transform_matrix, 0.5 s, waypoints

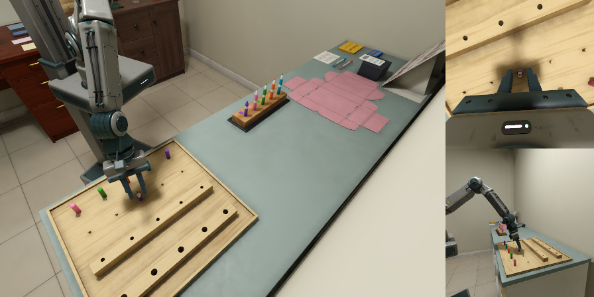R 549 -346 52, 28 -20 -94, -58 -82 0, 28. Camera 942 -566 657, -30 61 -73, 89 46 2
matrix: 0.769 -0.576 0.278 0.549 -0.540 -0.818 -0.200 -0.346 0.342 0.003 -0.940 0.052; gripper: 0.028

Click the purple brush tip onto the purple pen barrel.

matrix: 0.768 -0.577 0.279 0.547 -0.541 -0.817 -0.200 -0.345 0.344 0.003 -0.939 0.024
